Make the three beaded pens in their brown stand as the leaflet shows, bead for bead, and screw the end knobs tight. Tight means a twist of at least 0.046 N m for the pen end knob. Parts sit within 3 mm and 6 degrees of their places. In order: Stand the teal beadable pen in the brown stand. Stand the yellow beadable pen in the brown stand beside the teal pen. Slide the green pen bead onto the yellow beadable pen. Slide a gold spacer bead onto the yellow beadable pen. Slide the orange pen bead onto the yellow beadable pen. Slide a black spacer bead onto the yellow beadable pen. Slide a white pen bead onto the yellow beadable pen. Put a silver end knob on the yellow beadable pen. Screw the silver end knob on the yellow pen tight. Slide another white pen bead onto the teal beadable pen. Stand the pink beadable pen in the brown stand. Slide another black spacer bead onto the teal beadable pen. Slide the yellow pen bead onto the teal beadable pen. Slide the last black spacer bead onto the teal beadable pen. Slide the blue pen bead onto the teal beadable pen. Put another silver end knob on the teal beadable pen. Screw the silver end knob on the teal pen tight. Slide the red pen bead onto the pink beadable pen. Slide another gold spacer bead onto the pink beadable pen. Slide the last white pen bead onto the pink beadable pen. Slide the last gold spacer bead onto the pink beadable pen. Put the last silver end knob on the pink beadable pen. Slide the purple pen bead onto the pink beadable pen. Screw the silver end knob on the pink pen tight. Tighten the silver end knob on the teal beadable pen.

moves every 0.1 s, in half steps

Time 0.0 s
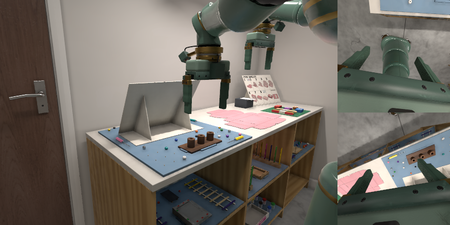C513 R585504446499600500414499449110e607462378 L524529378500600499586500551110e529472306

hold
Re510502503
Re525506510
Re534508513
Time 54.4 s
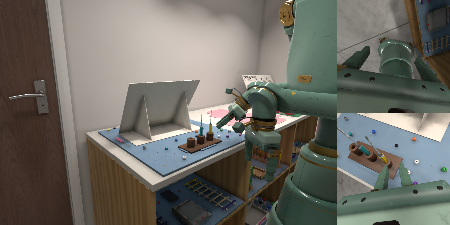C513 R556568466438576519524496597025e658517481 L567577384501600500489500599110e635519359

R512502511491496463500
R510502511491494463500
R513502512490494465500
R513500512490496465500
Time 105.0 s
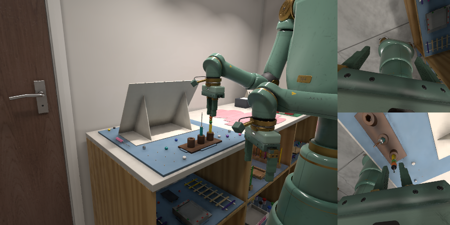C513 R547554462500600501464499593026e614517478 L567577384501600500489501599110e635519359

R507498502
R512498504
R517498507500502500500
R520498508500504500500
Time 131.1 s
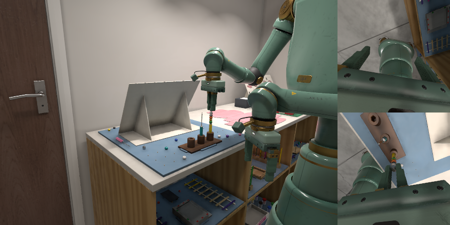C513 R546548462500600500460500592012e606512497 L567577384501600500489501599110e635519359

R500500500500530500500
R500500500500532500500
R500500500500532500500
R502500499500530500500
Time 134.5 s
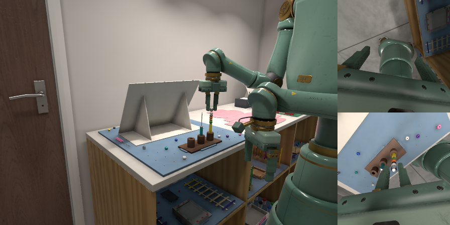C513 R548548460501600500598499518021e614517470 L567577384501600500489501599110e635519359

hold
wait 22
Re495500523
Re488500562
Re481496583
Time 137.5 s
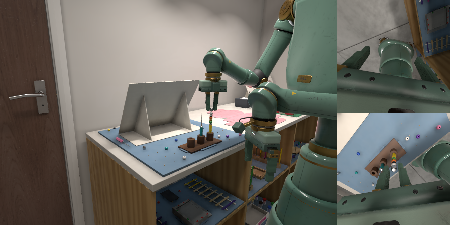C513 R548548460501600500598499518021e608514492 L567577383501600500489500599110e635519359

Re473472562
Re472468559
Re474468552
hold
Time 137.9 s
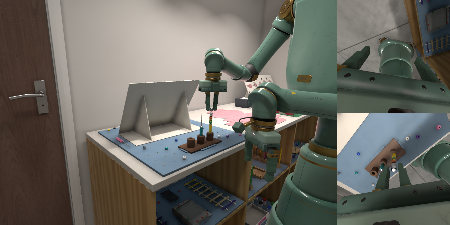C513 R548548460501600500598499518021e602507504 L567577384501600500489501599110e635519359

hold
hold
R500498500500498500500
R500500500500480500500
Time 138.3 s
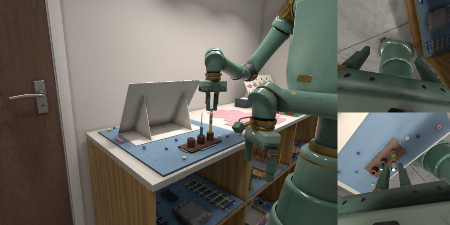C513 R548548460501600500598499521021e601507505 L567577384501600500489501599110e635519359

R500500500500454500500
R500500500500440500500
R500498500500438500500
R500498500500438500500
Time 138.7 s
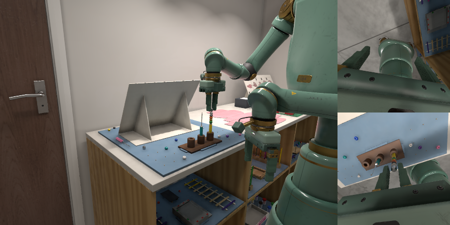C513 R548548461501600500580499560021e601506506 L567577384501600500489501599110e635519359

R500498500500438500500
R500500500500438500500
R500500500500440500500
R501500497500438500500
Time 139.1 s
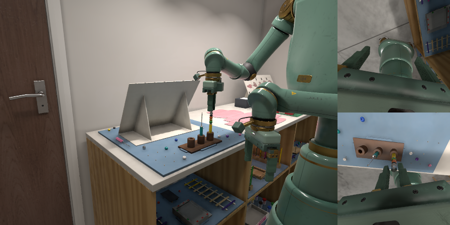C513 R548548461501600501545499589021e600506506 L567577384501600500489501599110e635519359

R501498497498438501500
R500498500498440501500
R500500500500438500500
R500500500501438502500
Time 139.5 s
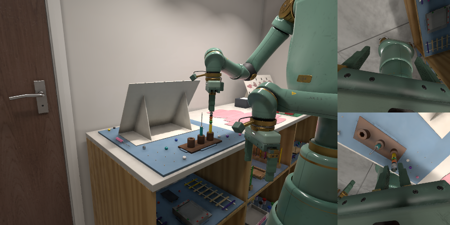C513 R547548462501600501500499600021e601506506 L567577384501600500489501599110e635519359

R500498500501438502500
R502498499500438500500
R502500499500440500500
R500500500500438500500
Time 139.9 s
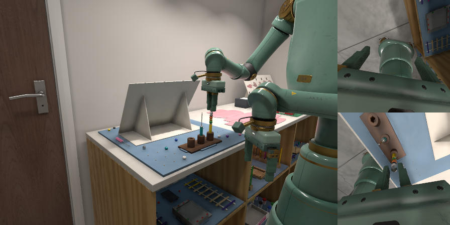C513 R546548462500600501455499589021e601506506 L567577384501600500489501599110e635519359

R501500502500438500500
R501498502500440500500
R500498500500438500500
R500500500500438500500
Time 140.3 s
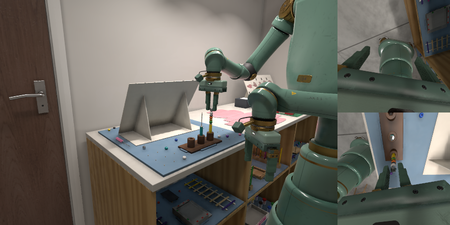C513 R545548462499600501420499559021e601506506 L567577384501600500489501599110e635519359

R500500500500438500500
R500500500500438500500
R500500500500440500500
R502500499500438500500
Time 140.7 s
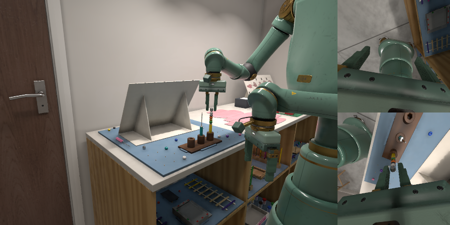C513 R545548461499600500402499517021e601506506 L567577384501600500489501599110e635519359

R502498499500438500500
R502498499500440500500
R500500500500460500500
R500500500500484500500
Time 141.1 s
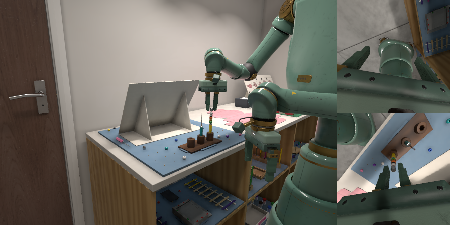C513 R545548460499600500402499482021e601506506 L567577384501600500489501599110e635519359

hold
hold
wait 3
R500500500500500500497
R500500500500500500497
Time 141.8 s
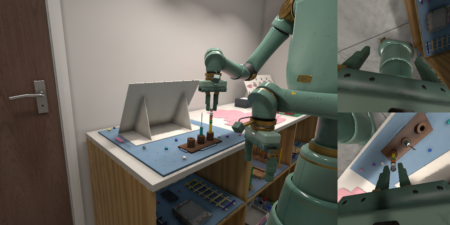C513 R545548460499600500402499481018e601506506 L567577384501600500489501599110e635519359

R502498499500500500497
R502498499
R500500500500500500497
R500500500
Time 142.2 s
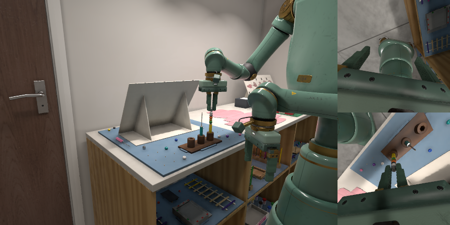C513 R545548460499600500402499481013e601506506 L567577384501600500489501599110e635519359

R500500500500500500497
hold
R500500500500500500497
hold
R500500500500500500497
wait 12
R502500499501514502500
R500500500500544500500
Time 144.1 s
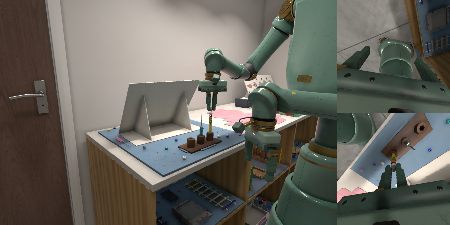C513 R545548460499600500401499485012e601506506 L567577384501600500489501599110e635519359

R500500500500568500500
R500500500500578500500
R500500500500580500500
R500500500500580500500
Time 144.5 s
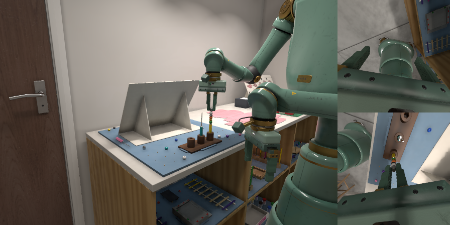C513 R545548461499600500405499532012e604510500 L567577384501600500489501599110e635519359

R500500500500580500500
R502500499500578500500
R502500499502578499500
R502500499502580499500
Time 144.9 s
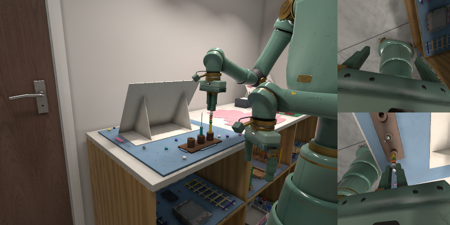C513 R546548462500600500440500580012e607513493 L567577384501600500489501599110e635519359

R500500500500580500500
R500500500500578500500
R500500500500578500500
R502500499500580500500
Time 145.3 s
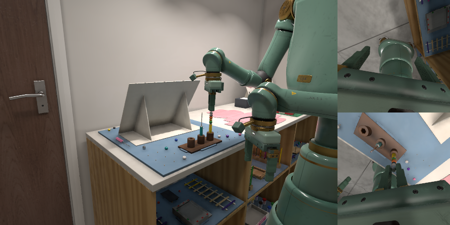C513 R547548462500600500503500600012e610516485 L567577384501600500489501599110e635519359

R502500499500578500500
R500500500502578499500
R500500500502580499500
R500500500500580500500
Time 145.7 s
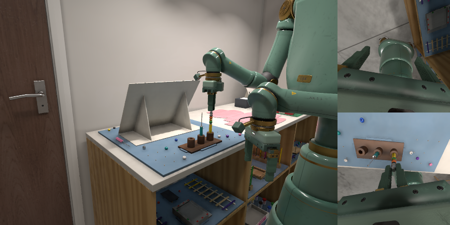C513 R548548461501600500559499581012e613517476 L567577384501600500489501599110e635519359

R500500500500500500500
hold
hold
hold
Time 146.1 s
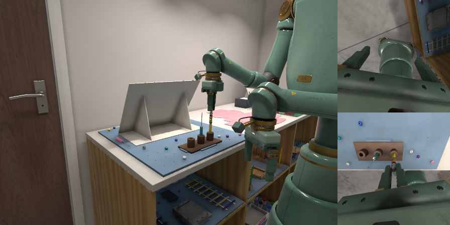C513 R548548461501600500559499581012e613517475 L567577384501600500489501599110e635519359

hold
R500500500500500500509
hold
hold
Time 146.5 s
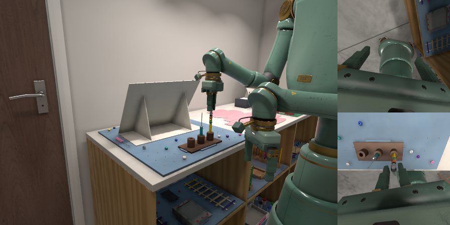C513 R548548461501600500559499581021e613517475 L567577384501600500489501599110e635519359

hold
hold
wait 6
Re499500509
Re491498539
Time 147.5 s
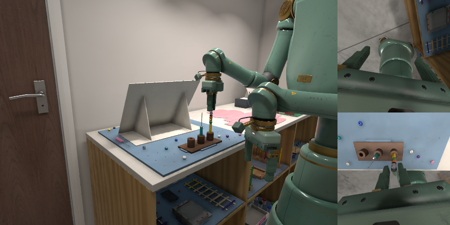C513 R548548461501600500559499581021e613517475 L567577384501600500489500599110e635519359

Re484492567
Re480486575
Re476482570
Re475480566
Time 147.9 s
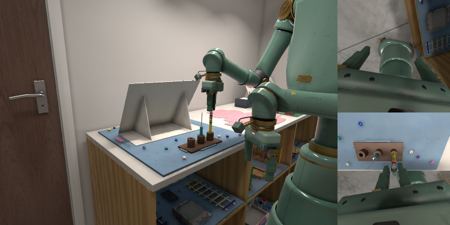C513 R548548461501600501559499581021e608514490 L567577384501600500489501599110e635519359

Re475476562
Re475472560
Re471468557
Re477472544
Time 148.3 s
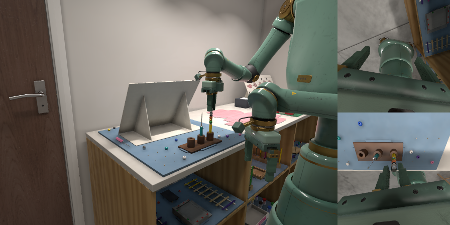C513 R548548461501600501559499581021e603508503 L567577384501600500489501599110e635519359

hold
hold
hold
R500500500500494500500
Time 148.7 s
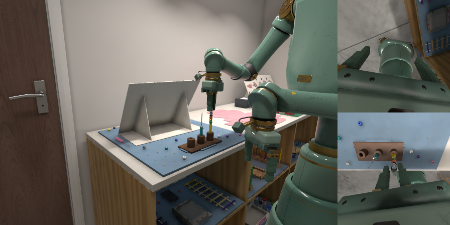C513 R548548461501600500559499581021e601507505 L567577384501600500489500599110e635519359

R500500500500474500500
R500498500500454500500
R502498499500446500500
R502498499500448500500
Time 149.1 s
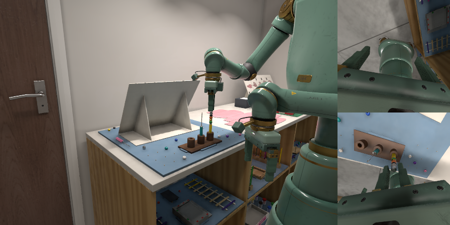C513 R547548462501600501529499596021e601506506 L567577384501600500489501599110e635519359

R502500499500446500500
R500500500500446500500
R500500500500446500500
R500498500500448500500
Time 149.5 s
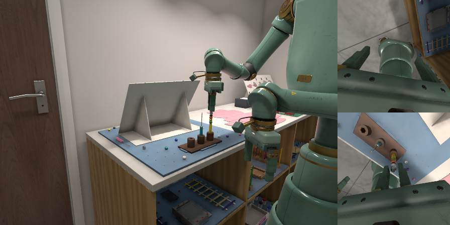C513 R547548462501600501489499599021e601506506 L567577384501600500489501599110e635519359

R502498499500448500500
R502498499500446500500
R500500500500446500500
R500500500498448501500
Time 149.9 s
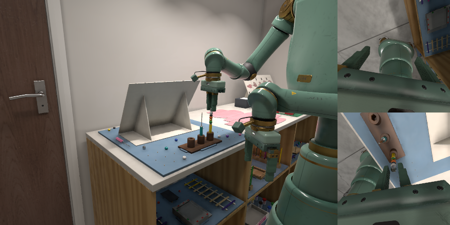C513 R546548462500600501451499587021e601506506 L567577384501600500489501599110e635519359

R500500500498448501500
R500498500500448500500
R502500499500448500500
R502500499500446500500
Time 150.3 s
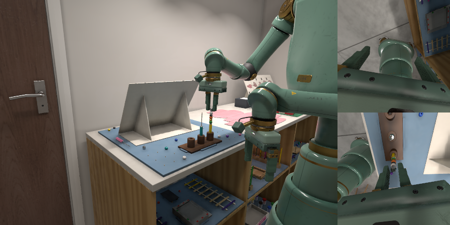C513 R546548462500600501421499561021e601506506 L567577384501600500489501599110e635519359

R502500499500446500500
R500498500501448502500
R500498500501448502500
R500500500500446500500
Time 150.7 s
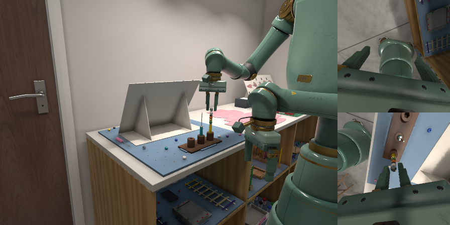C513 R545548461499600501405498531021e601506506 L567577384501600500489501599110e635519359

R500500500500454500500
R500500500500474500500
R500500500500492500500
hold
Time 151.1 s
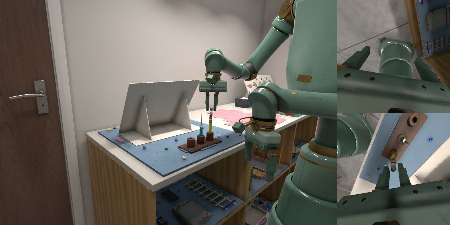C513 R545548461499600500400499509021e601506506 L567577384501600500489501599110e635519359

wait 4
R500498500500500500497
R500498500500500500497
hold
R502500499500500500497
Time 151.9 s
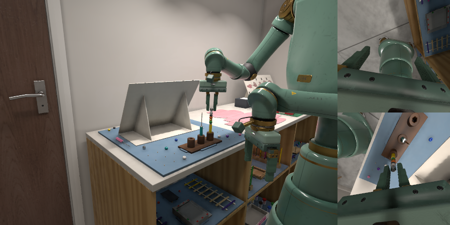C513 R545548461499600500400499509018e601506506 L567577384501600500489501599110e635519359

hold
R500500500500500500497
hold
R500498500500500500497
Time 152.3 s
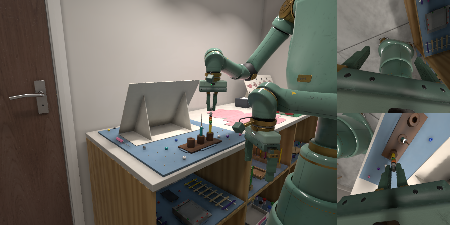C513 R545548461499600500400499509013e601506506 L567577384501600500489501599110e635519359

hold
R500500500500500500497
R500500500500500500497
R502500499500500500497
R502498499500500500497
R500498500500500500497
hold
R500500500500500500497
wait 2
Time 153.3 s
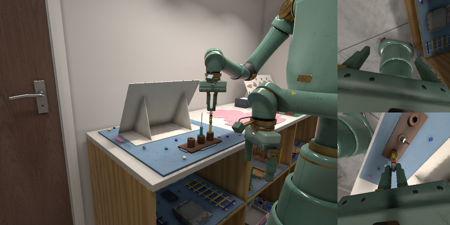C513 R545548461499600500400499509013e601506506 L567577384501600500489501599110e635519359

hold
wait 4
R500498500500508500500
R500498500500534500500
R502500499500560500500
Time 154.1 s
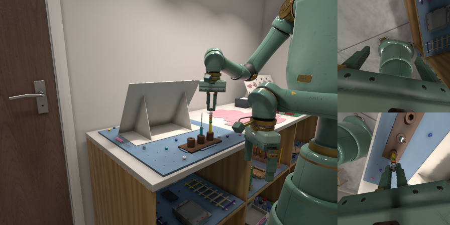C513 R545548461499600500403499526013e601507505 L567577384501600500489501599110e635519359

R502500499500570500500
R502500499500570500500
R501500502500570500500
R500500500502570499500
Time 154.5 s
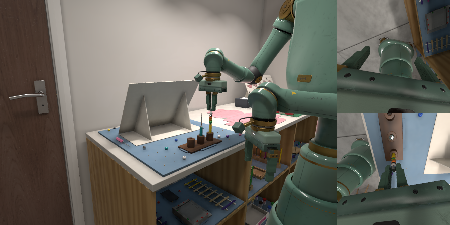C513 R546548462499600500430499571013e605510499 L567577384501600500489501599110e635519359

R500500500502570499500
R500500500500570500500
R502500499500570500500
R502500499500568500500
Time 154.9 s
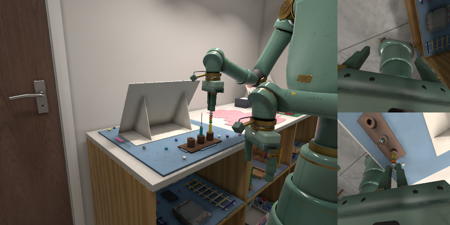C513 R547548462500600501475499597013e607513493 L567577384501600500489501599110e635519359

R500500500500570500500
R500500500500570500500
R502500499502568499500
R502500499502568499500
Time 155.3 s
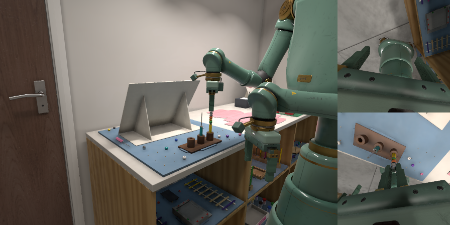C513 R547548462501600501527499596013e610515486 L567577384501600500489501599110e635519359

R500500500500560500500
R500500500500536500500
hold
hold
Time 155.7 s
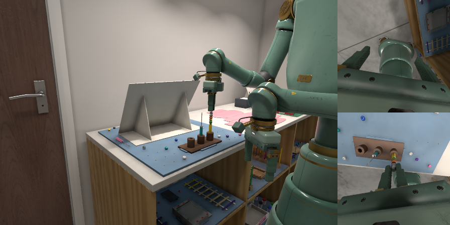C513 R548548461501600500548499588013e611516482 L567577384501600500489500599110e635519359

R500500500500498500508e508504469
hold
hold
hold
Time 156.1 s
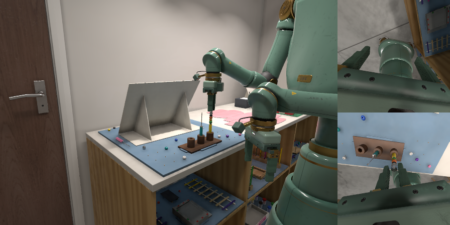C513 R548548461501600500548499588021e612516478 L567577383501600500489500599110e635519359

hold
hold
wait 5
R500498500500500500497
hold
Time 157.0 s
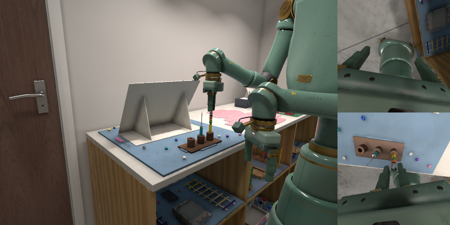C513 R548548461501600500548499588018e612516478 L567577384501600500489500599110e635519359

R502498499500500500497
R502500499
R500500500500500500497
hold
